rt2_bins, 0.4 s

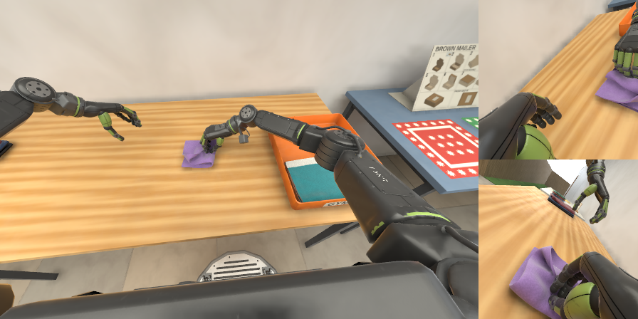R 544 76 26, -5 32 -95, 10 94 31, 1, tips 16 42 123, 21 58 125, 4 57 125, -12 53 121, -28 56 109. L 572 354 133, -8 -22 -97, -85 52 -5, 62, tips 15 -9 125, 21 -85 126, 4 -85 125, -13 -86 122, -27 -84 110. Base. Head -5 52. Camera 98 -5 526, 61 -6 -79, -9 -100 0

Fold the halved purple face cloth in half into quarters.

0 129 132 128 116 129 128 193 128 119 129 128 133 129 128 134 128 128 137 128 128 135 128 128 128 128 128 128 128 91 128 128 128 128 128 128 128 128 128 128 128 128 128 128 128 128 128 128 128 128
